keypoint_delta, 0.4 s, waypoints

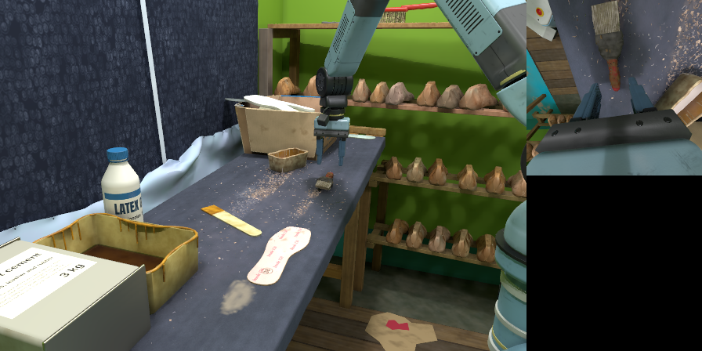R 194 344 1193, 0 100 0, -97 0 25, 50. Camera 403, 0 31 95, 100 0 0

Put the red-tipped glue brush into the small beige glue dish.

R498549499501500500501500501
